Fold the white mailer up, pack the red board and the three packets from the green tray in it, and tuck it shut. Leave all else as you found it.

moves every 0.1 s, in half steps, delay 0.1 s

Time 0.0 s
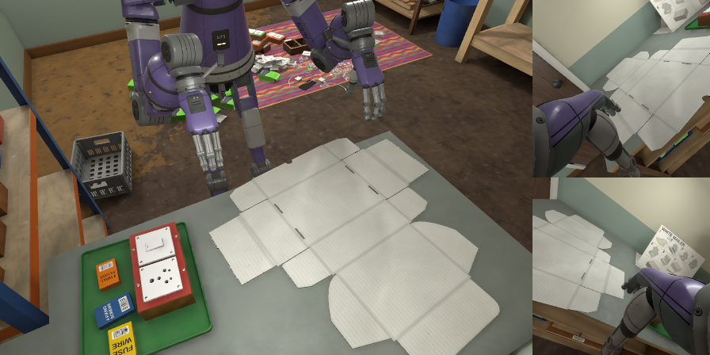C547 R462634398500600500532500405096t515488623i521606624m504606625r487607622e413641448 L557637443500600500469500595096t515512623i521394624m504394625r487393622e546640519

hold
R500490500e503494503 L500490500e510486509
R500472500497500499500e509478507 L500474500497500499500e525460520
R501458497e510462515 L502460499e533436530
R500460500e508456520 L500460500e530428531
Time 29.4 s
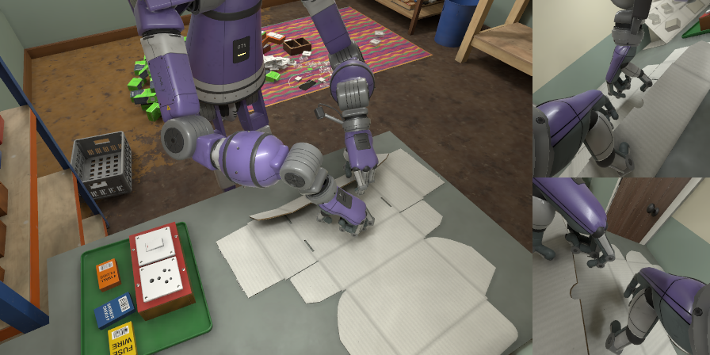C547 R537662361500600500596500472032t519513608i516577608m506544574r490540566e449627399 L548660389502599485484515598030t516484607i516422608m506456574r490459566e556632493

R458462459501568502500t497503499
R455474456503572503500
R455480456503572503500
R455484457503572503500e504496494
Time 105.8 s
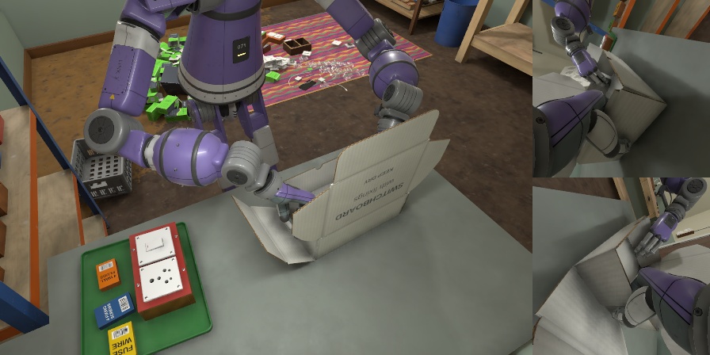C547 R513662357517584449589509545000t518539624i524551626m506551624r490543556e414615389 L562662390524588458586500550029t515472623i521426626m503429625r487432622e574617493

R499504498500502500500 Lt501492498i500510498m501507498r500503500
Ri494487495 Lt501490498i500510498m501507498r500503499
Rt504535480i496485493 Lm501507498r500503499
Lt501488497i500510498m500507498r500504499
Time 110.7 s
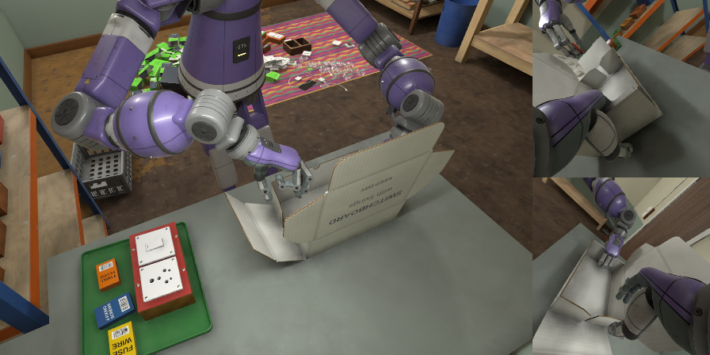C547 R502628361510598482599492510046t515516624i524577626m506577625r490541565e405602384 L561665391506599489587500550039t514480624i521427625m504426625r488426621e574614478

R488482503509512501500t500501500 Li500499500
R498498501503504501500
Li501498501
Li501497501
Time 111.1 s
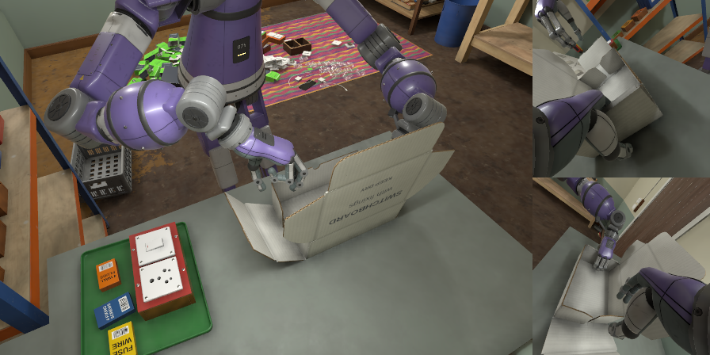C547 R500626362508598485600492504046t515516624i523577626m506577625r490540566e404601384 L561665391505599491587500550039t514480624i520427625m504426625r488425621e574614477

Rt500498500i500503499m500501500
Rt499486501i500517498m500510500r500500506
Rt500467496i499536492m499528496r498509529 Li501496501
Rt498457488i498544485m498538491r497547548
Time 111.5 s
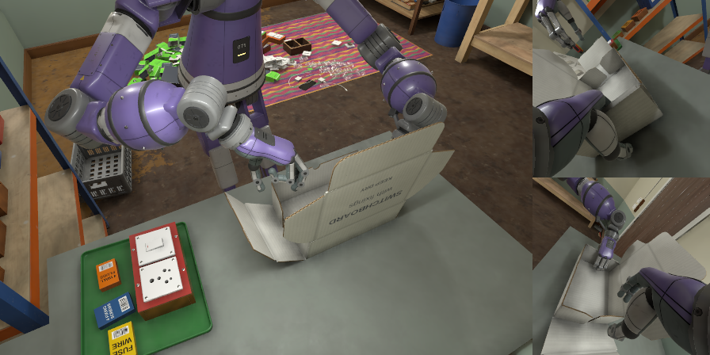C547 R500626362508598485600492504072t515503625i523593624m506587625r490540574e404601383 L561665391505599491586501550039t514480624i521427625m504426625r488425621e574614477

Rt499464485i497532486m498542484r494576538
Rt500476485i498520488r495579512 Li501495501
Rt501489491m499516491r502545494
Rt501495495m500505496r503517493
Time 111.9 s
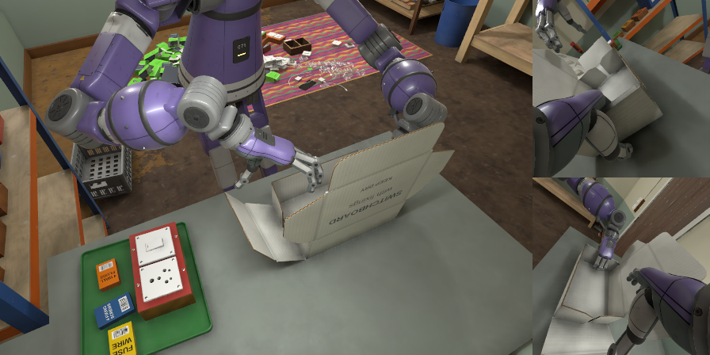C547 R500626362508598485600492504096t514467610i521627609m504627611r484617612e404601383 L561665391505599490586501550039t514480624i521427625m504426625r488425621e574614477

Rt501498497m500502498r503509494 Li501495501
R483502494501506497500t500507506i500494506m500493506r501497504
R452508482503518497500t500512509i500488510m500488510r500491508 Li501494501
R428510475504528494500i500487510m500488510
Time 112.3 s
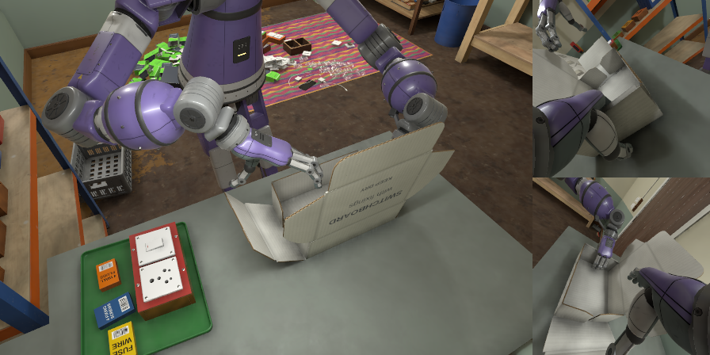C547 R496627360509598485600491498096t515469612i521625612m504625614r487623611e399599386 L561665391505599490586501550039t514480624i521427625m504426625r488425621e574614477

R419512474504532494500t500510506i500485510m500487509r500488508e413446536
R421510475504530494500i500486508m500487507r500488507
R425510474504530494500i500486507m500487506r500488506 Li501494501
R428510475506530493500t500503502i500485504m500488503r500488503
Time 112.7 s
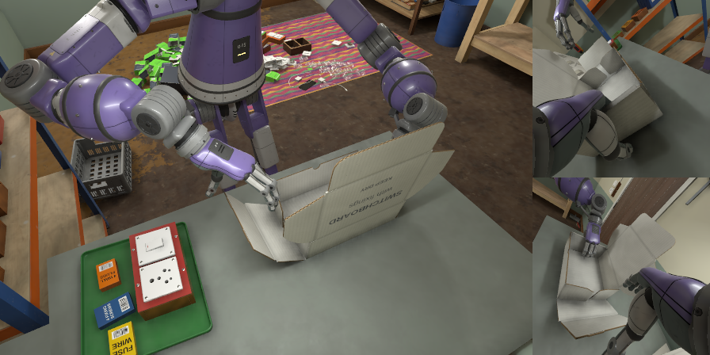C547 R479629355510598486596486475096t515479618i521607624m504608624r487608621e381586393 L561665391505599490586501550039t514480624i521427625m504426625r488425621e573614477

R430510476504530494500t500504503i500488502m500489502r500489501
R444526479502526493500t500507504i500491500m500489500r500488500 Li501493501
R468556489501516491500t500508504i500490500m500487500r500488500
R496570500498504490500t500511504i500489500m500488500r500488500
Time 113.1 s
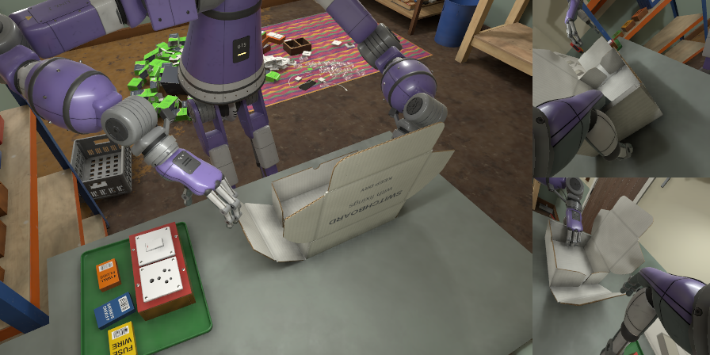C547 R468635351513598486589482458093t515485622i521593625m504594625r487593622e375570397 L561665391505599490586501550039t514480624i521426625m504426625r488425621e573614477

R520562512496492489500t500512502i500488500m500488500r500488500 L498510501502500499500
R541536518493480488500t500510501i500489500m500488500r500488500 L499510503
R561510523493470488500t500509500i501496500m500495500r500495500
R570494526492466486500t500511500i501496500m500495500r500496500
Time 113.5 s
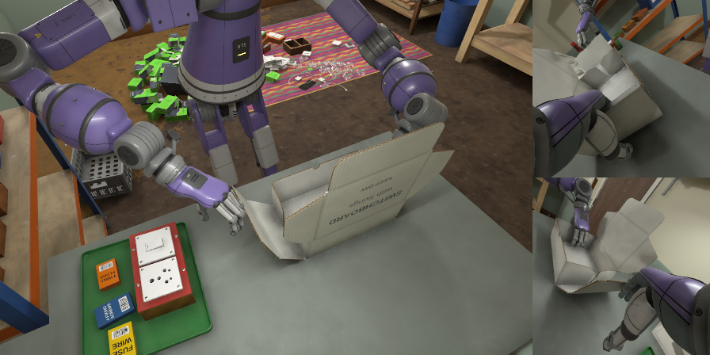C547 R474644354523596484591473468068t515498624i520580626m504581625r487580622e376580398 L561665391504599491586501550039t514480624i521426626m504426625r488425621e573614477

R568492525493464483500t500512500m500497500
R556496521496466484500t500512500i500498500 Li500493500
R545500517496466484500t500502500m499500500
R539502512496464484500t501509500i500494500m500497500
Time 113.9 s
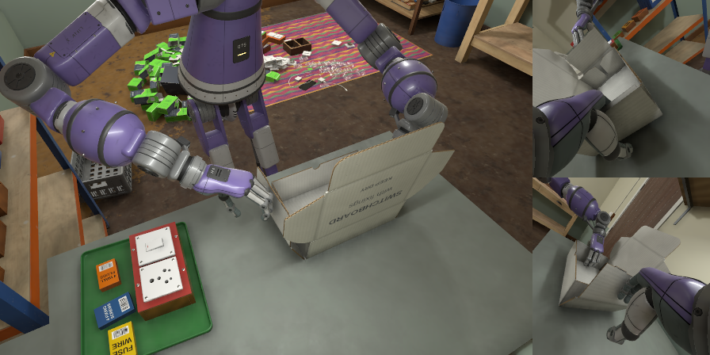C547 R489642359538592489592461496051t515511624i521577625m504578625r487578622e383593395 L561665391505599491586501550040t514480624i521426625m504426625r488425621e573614477

R540502510498462484500t501519498i500489498m500494499
R540502508500464483500t502528495i500485497m500491498
R538502509500466483500t499499500i500506500m500502500 Li501494501
R535504508500466485500m500506501
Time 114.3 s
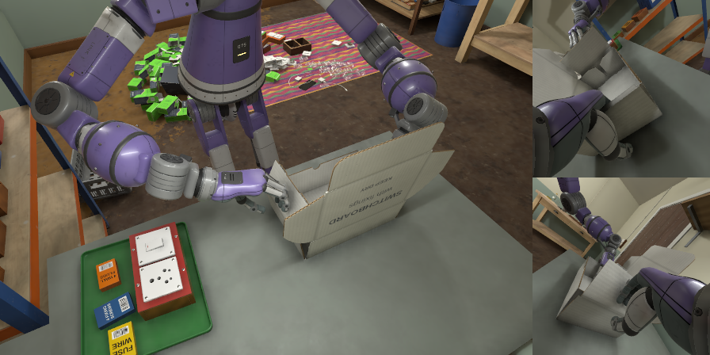C547 R498642362551586500584450520022t516531622i521565624m504571624r487578622e393606395 L561665391505599491586501550040t514480624i521425625m504426625r488425621e573614477

R530506505502468488500m500509502
R524508501503470492500i500507501m500503501
R521510498503472492500i500506501
R522516500502478493500i500506501m500499500
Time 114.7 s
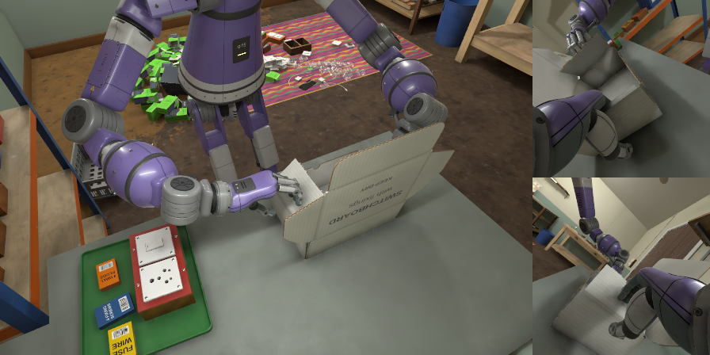C547 R503643363557581514573443537046t514516624i521576625m504578626r487578622e405613392 L561665391505599491586501550040t514480624i521426625m504426625r488425621e573614477

R524528506502488495500i500506501 Li501494502
R521534509500498500500
R514534508496502506500
R510532505487504511500i500498499
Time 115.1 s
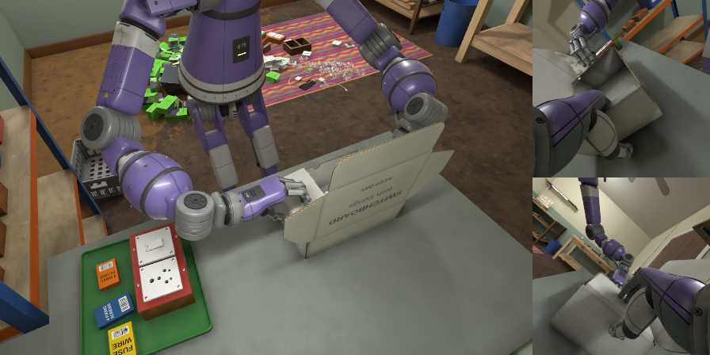C547 R507648364557580517570441541049t514516624i521581626m504577625r487578622e411616392 L561665391504599491586501550039t514480624i521426626m504426625r488425621e573614477

R512530502477504518500i500496499
R509526501473506519500m500499500
R506520500474506517500i500497500e484484491
R504518499477506513500i500497500 Li501493500
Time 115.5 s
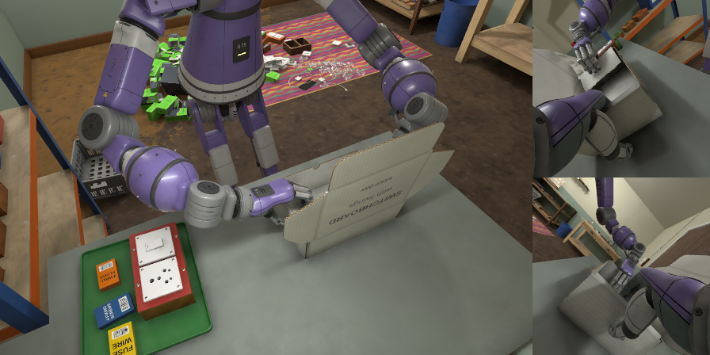C547 R509654364548588501577458547048t514516624i521579625m504578625r487578622e409614391 L561665391504599491586501550039t514480624i521426626m504426625r488425621e574614477

R506518498477506513500
R506516498479506512500i500497500
R506512498479506512500
R505510496480506514500i501497500
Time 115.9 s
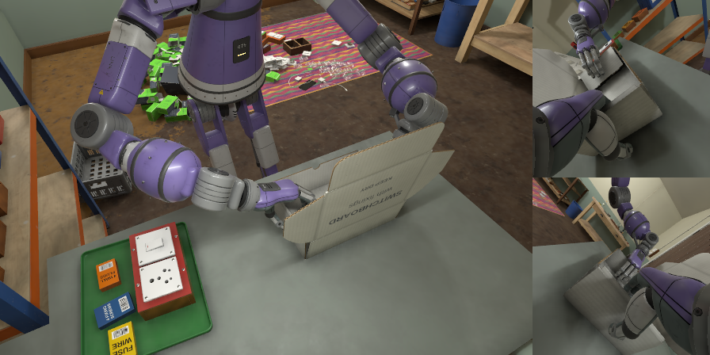C547 R510657364540591486582471549047t514516624i521578625m504577625r487578622e408613390 L562665391504599491586501550040t514480624i521425625m504426625r488425621e574614477

R505510496482506514500
R506512498479508512500
R505516502475510514500
R504512505479508512500
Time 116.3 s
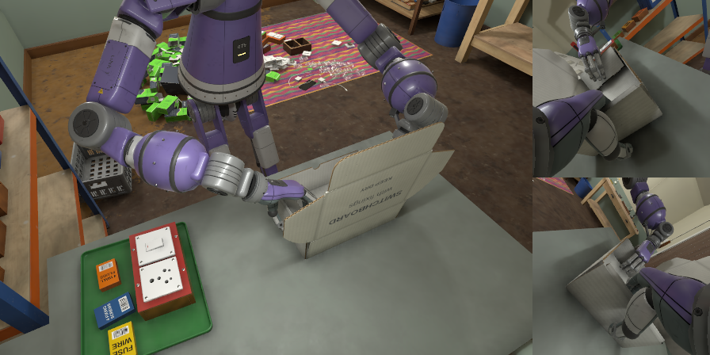C547 R510659363528591468588490547046t514516624i522577625m504577625r487578622e408611389 L562665391504599491586501550040t514480624i521425625m504426625r488425621e574614477

Ri499498500
R500502500496502501500
R499502498i499499500
Li500494500
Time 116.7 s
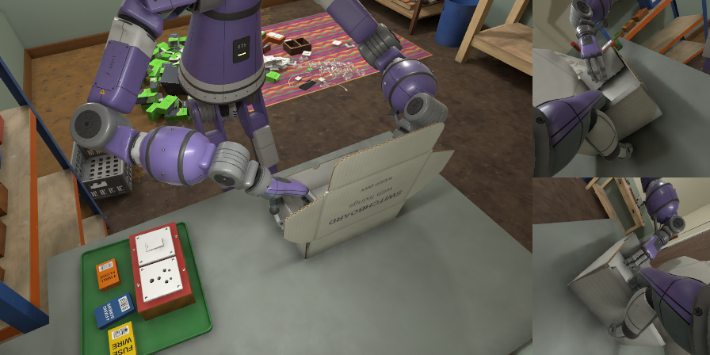C547 R511660363525589463589494546046t514516624i521576625m504577625r487578622e408612389 L562665391504599491586501550040t514480624i521425625m504426625r488425621e574614477

R497502499498500501500t501505500m500495500r500495500
R494504502493502503500i501500500 Li500495501
R492506501493504503500m500495500r500495500
R491508499494502502500t500504500m500495500r500495500
